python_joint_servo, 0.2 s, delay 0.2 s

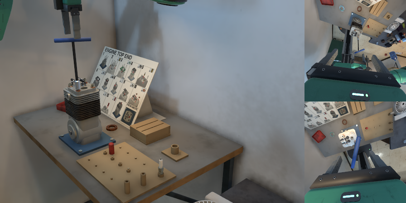R joints 80 39 -80 139 87 -98 -59, 359 -121 419, 0 0 -100, -38 -93 0, 90. L joints 112 -3 -119 50 -27 103 -135, 603 -60 559, -55 -7 -83, -1 -100 9, 110. Torso joints 820. Base. Camera -347 -987 610, 74 56 -38, 60 -80 -1
right.servo_j([1.392, 0.677, -1.400, 2.420, 1.515, -1.715, -1.030])
right.gripper.move(0.090)
left.servo_j([1.950, -0.061, -2.076, 0.880, -0.472, 1.797, -2.355])
left.gripper.move(0.110)
torso.move(0.820)
base.move(0.000, 0.000, 0.000)

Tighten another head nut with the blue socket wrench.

right.servo_j([1.401, 0.681, -1.409, 2.421, 1.515, -1.707, -1.991])
